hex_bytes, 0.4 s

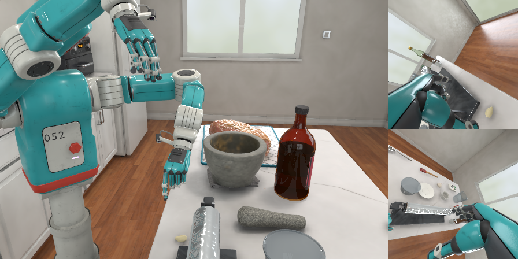R -84 89 499, 0 100 0, 63 0 -78, 63, tips 10 -8 81, 14 69 82, 3 70 83, -8 70 80, -19 69 68. L -50 359 566, -4 100 -6, 28 7 96, 46, tips 10 7 79, 10 -69 80, 4 -29 49, -7 -26 44, -14 -25 40. Camera 500, 0 36 93, 100 0 0

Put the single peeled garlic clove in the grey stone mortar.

8037FD8008008008000008008008008008008008008008008008008008008008008428148CB77D73E901437800800800800800800800800800800800800800800800
